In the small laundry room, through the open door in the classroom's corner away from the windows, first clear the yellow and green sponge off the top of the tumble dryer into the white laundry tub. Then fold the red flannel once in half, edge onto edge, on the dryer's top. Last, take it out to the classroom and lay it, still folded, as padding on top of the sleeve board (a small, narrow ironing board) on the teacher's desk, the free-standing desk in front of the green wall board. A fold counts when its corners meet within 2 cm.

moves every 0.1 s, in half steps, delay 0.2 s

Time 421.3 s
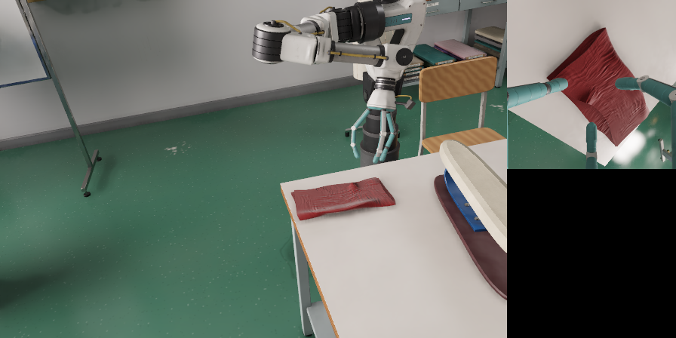C532 R568669518477590464416463460072t500458700i537521700m463521700e500578539

R490466409531514475500
R490468415529514476500e492508506
R492474424528512480500
R494478441520510485500
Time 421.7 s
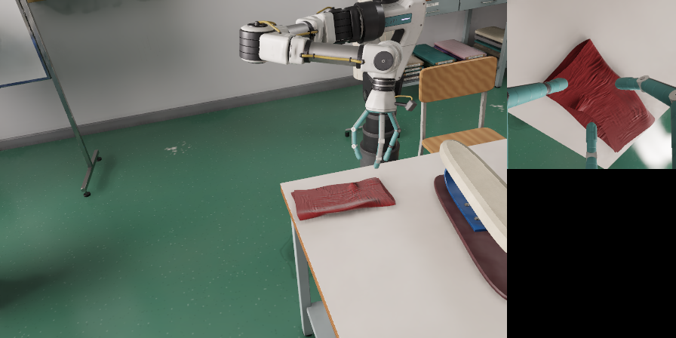C532 R567663504489598484409483462072t500458700i537521700m463521700e492580546

R496484458516506487500
R498488477
hold
hold
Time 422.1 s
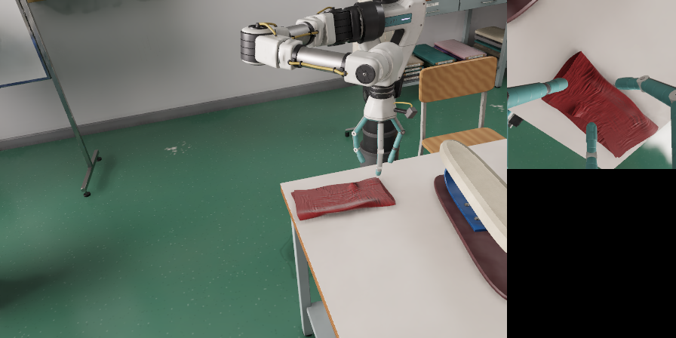C532 R566659494499600499406499467072t500458700i537521700m463521700e493581545

hold
R499500504500506500500
R495500503500514500500
R490500506500522502500
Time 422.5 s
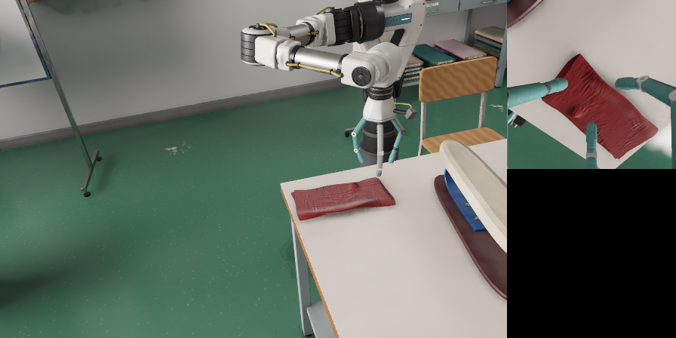C532 R566659492500600500406500467072t500458700i537521700m463521700e494581544

R486500507500530502500
R483502508500536502500
R480502507500544500500
R477502509500548500500
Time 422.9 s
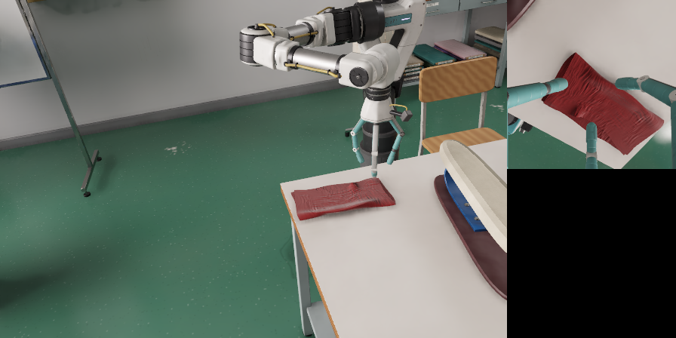C532 R564659493500600500402500480072t500458700i537521700m463521700e493581545

R477502509500550500500
R477502509500550500500e481498520
R477504509500550500500e483498518
R477502509500548500500
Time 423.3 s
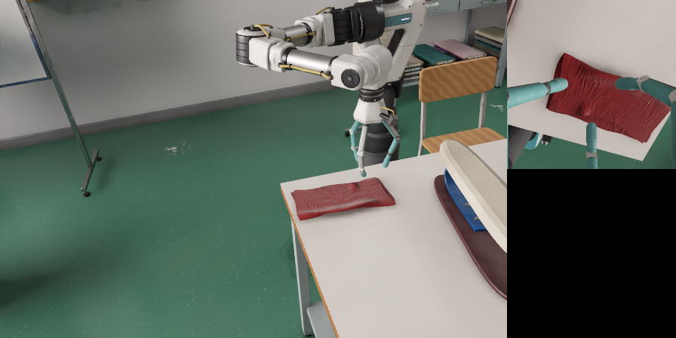C532 R560660494500600500400500508072t500458700i537521700m463521700e490582548

R477502509500548500500
R477504509500550500500
R477502509500550502500
R477502509500550502500
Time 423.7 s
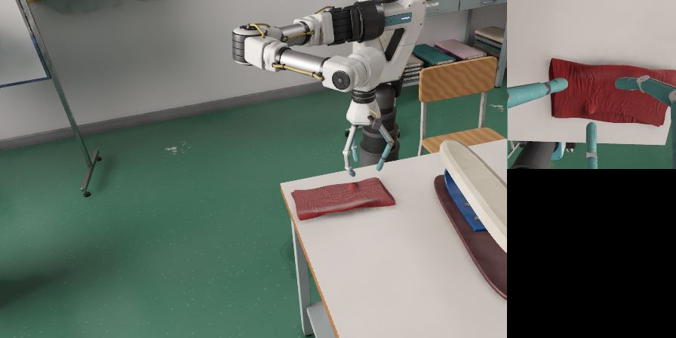C532 R555661495501600501407500536072t500458700i537521700m463521700e487582551

R477502509500550502500
R477502509500550500500
R477502509500548500500
R477502509500548500500
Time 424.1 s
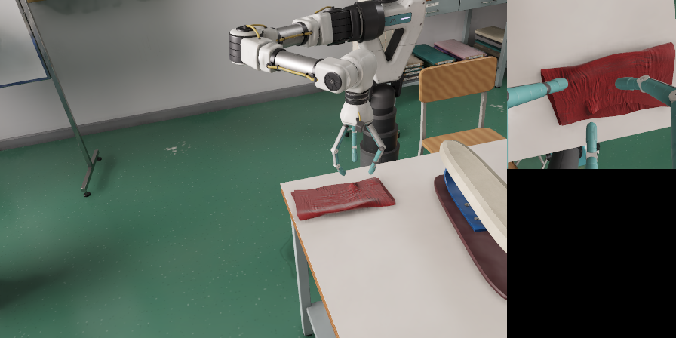C532 R551662496500600500422500562072t500458700i537521700m463521700e484583554

R477502509500548500500
R477504509500550500500
R475504508500550500500
R477504509500550502500e485502519
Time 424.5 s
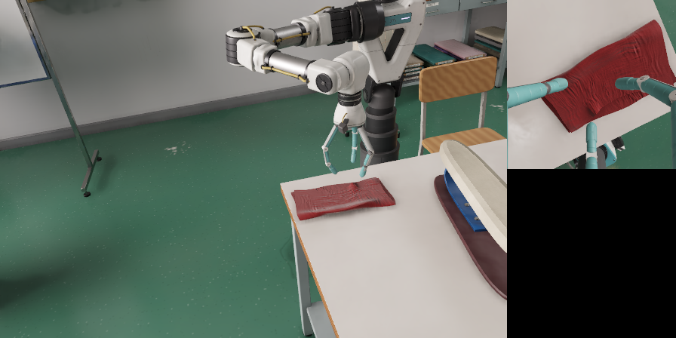C532 R547663497501600500443500582072t500458700i537521700m463521700e482584557

R477504509500550502500e487502517
R477504509498550501500e484500523
R475506508497550503500
R475508508495548503500
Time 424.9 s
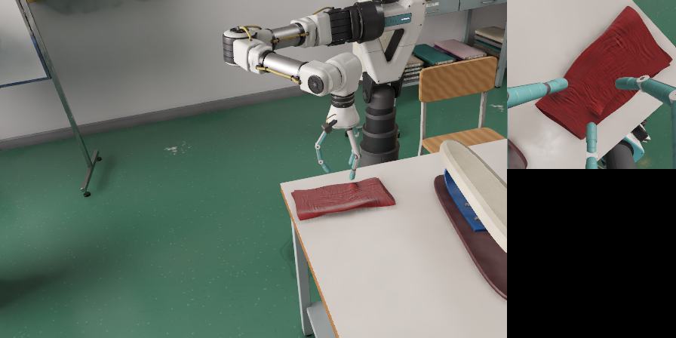C532 R543664498500600500470500595072t500458700i537521700m463521700e479584560

R475512508495548505500
R477512509493548504500
R477512509493546504500
R484506506495534503500
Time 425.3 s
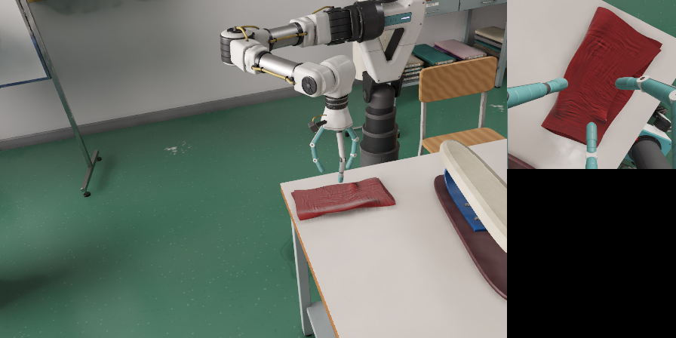C532 R538666499498600498498502600072t500458700i537521700m463521700e477585563

R493502504
hold
hold
hold
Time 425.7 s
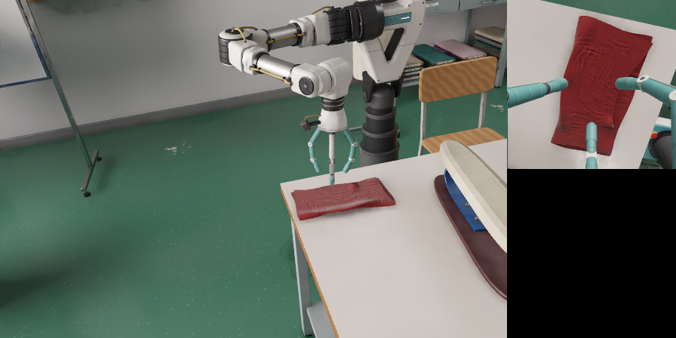C532 R535667500496600496517505598072t500458700i537521700m463521700e476586566

R493502504498516501500
R484508506497532503500
R477512509495544505500
R475512508495548505500
R475512508493550504500
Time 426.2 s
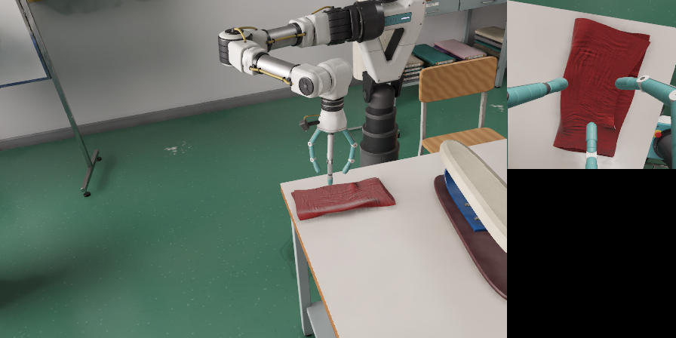C532 R534668500495600495524506597072t500458700i537521700m463521700e475586566

R476512506493550504500
R475512508493550504500
R475512508495548505500
R475512508495548505500
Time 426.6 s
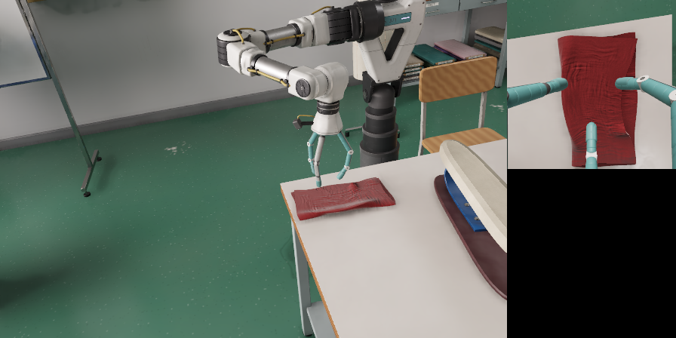C532 R529670501491599494551510586072t500458700i537521700m463521700e474588568

R476512506495548505500
R476512506495550505500e497498503
R476512506495550505500
R476512506493550504500
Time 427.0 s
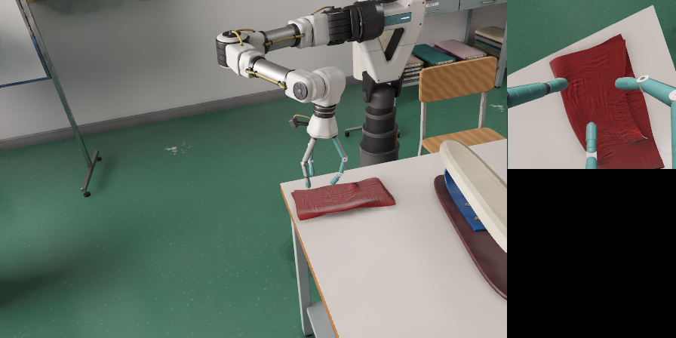C532 R524673502486599494573514567072t500458700i537521700m463521700e473589570

R475512508493548504500
R475512508493548504500
R478512507495546505500
R480514505495540505500
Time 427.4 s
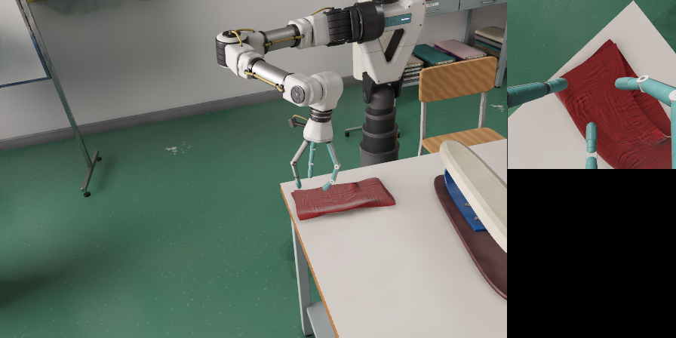C532 R520676503482598495589518543072t500458700i537521700m463521700e473589571

R484516504497534503500
R486518505497526503500
R491522504498520501500
R495526503498512501500
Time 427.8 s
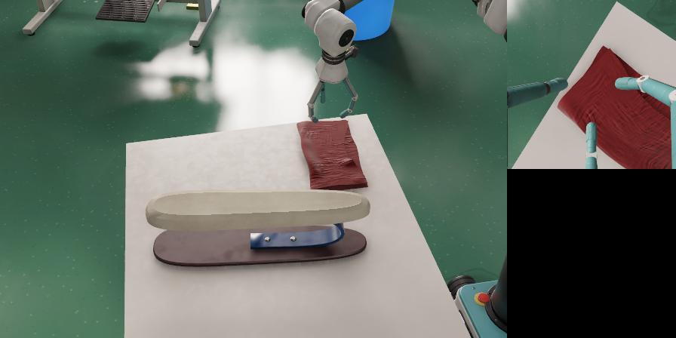C541 R536765618497598521518521404072t500458700i537521700m463521700e604676660

R503526503
R502526500500504500500
R502526499500502500500
R502526499
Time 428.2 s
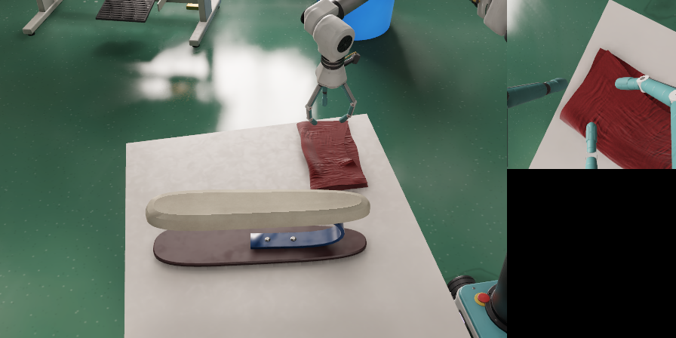C541 R536769620498597522508522403072t500458700i537521700m463521700e603677660

R502526499
R502524499
R502522499
R502514499
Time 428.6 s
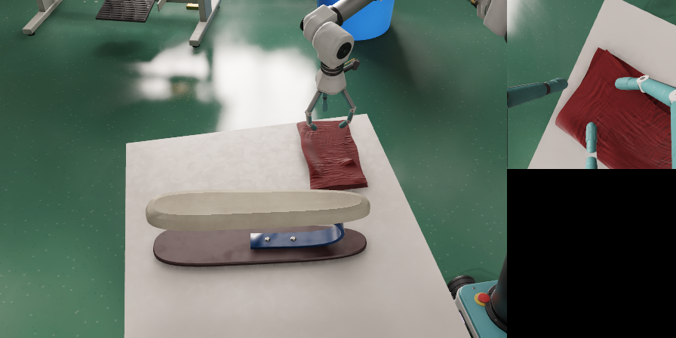C541 R536774620498597522508522403072t500458700i537521700m463521700e602678660

R502506499
hold
Ri500502500
hold
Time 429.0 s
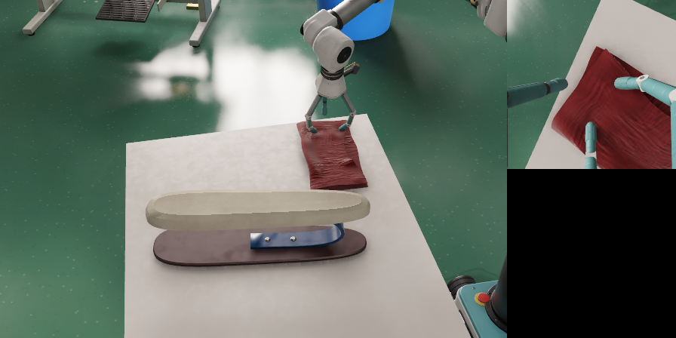C541 R536777620498598522508522403071t500458700i537520699m463520699e602679659

Rm500502501
R501504504i500503501
R500504516502498500500
R498504526502496500500m499503501
R496504534502494500500
R495506538502494500500m498500501e517500508
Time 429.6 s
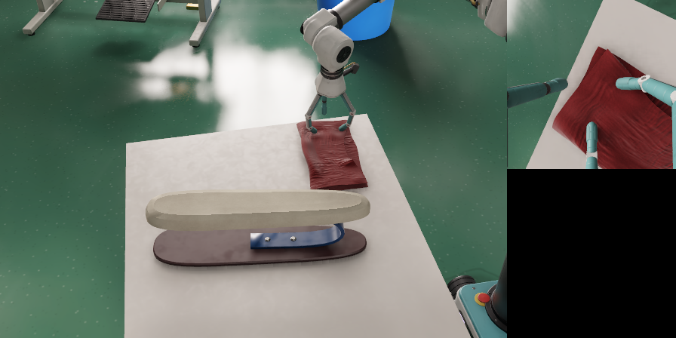C541 R536776621498598522508522403072t500458700i537523699m464522699e602679660

R497506540502494500500m498498501e517498508
R497506540502494500500i500498501
R497506538502494500500m499497501
R497506530i500497501
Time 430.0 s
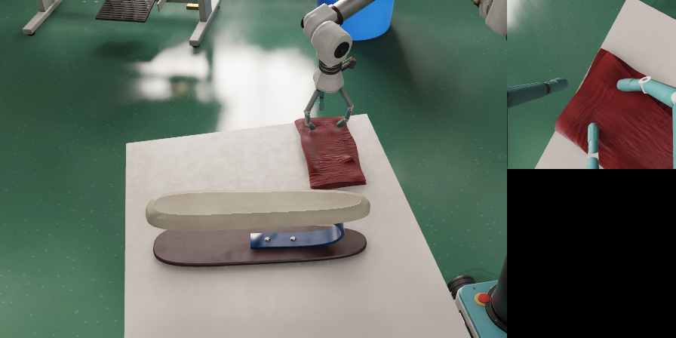C541 R535776626497598521512522403073t500458700i536524699m463524700e605679661

R499506520i501497500m499497500
Ri501496500m499497500
Rm499497500
hold
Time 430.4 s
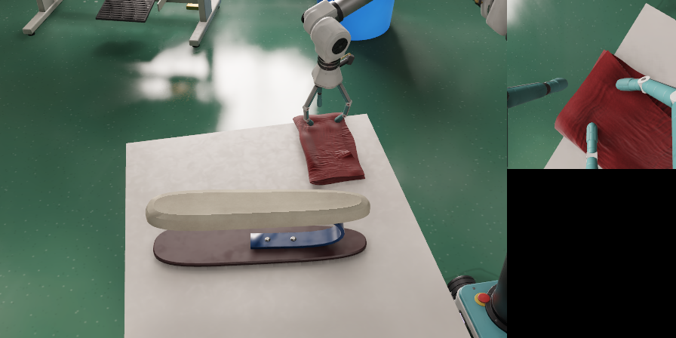C541 R534776630496598521514521403072t500458700i536522699m463522700e608679662

Ri501498501
hold
R503498503t500505500i496497501m504497501
R503484503i496498500m505498500
R501468504498500500500t500505500i495498500
R500450508490498498500t500505500i495498500m505498500
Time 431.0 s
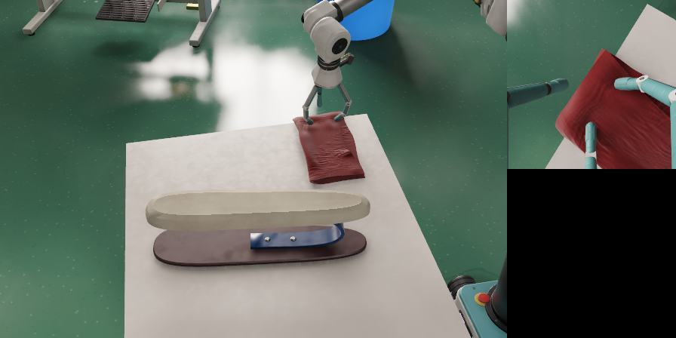C541 R534776631496598521514522403067t500461700i535520700m464520700e608679662

R499450512479500495500i496498500m504498500
R499464520468500495500t500505499i494496499m506496499
R496482524460500495500t500500499i499499500m502499500
R496496526456500494500t500499500
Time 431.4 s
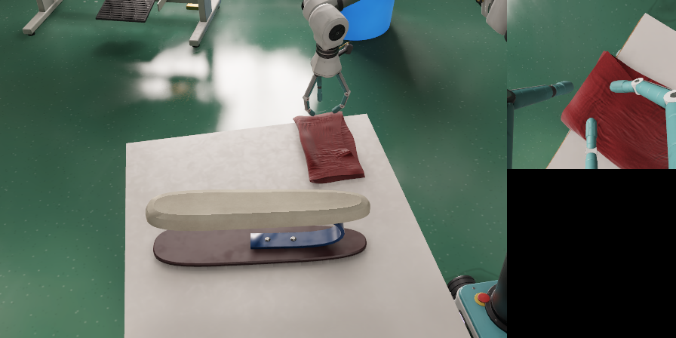C541 R534770632498599514515514402055t500467700i529517699m470517700e611679664

R496500526456500494500
R494504525456500494500
R495504528456500494500
R495504528454500493500
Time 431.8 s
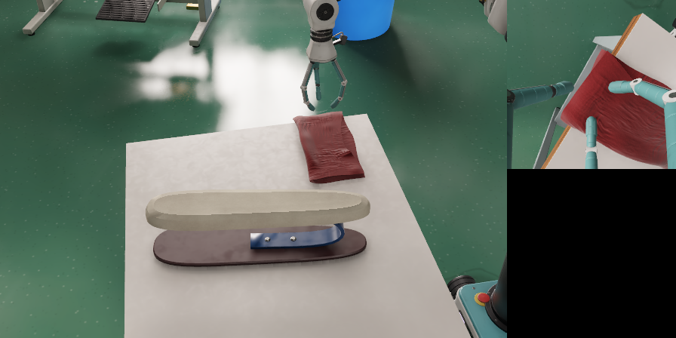C541 R533769635502599489515489402053t500467699i528516699m471517700e617680666

R495504528454500495500
R496506526456502496500
R496508526456502496500
R496508524456502494500
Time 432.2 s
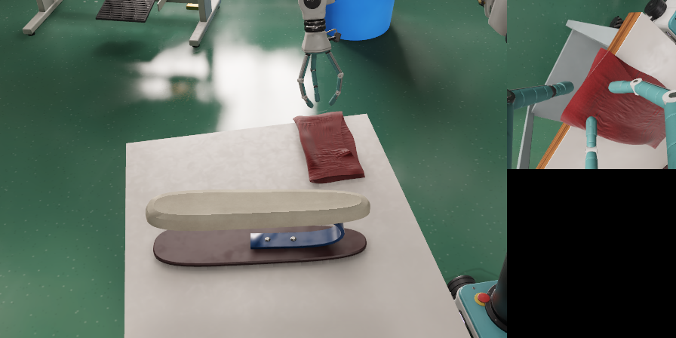C541 R532770638506593463514462408053t500467699i528516699m471517700e616682666

R494506523458500494500
R495506519462500495500
R496504516470500497500
R499502512478500499500
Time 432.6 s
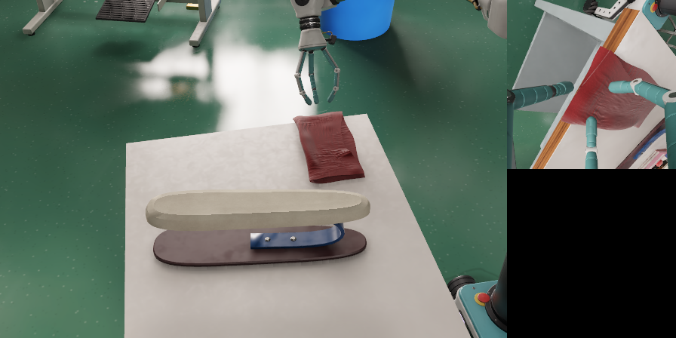C541 R531771641509580440511440421053t500467699i528516699m471517700e611685663

R501498506485500501500e465518481
hold
hold
hold
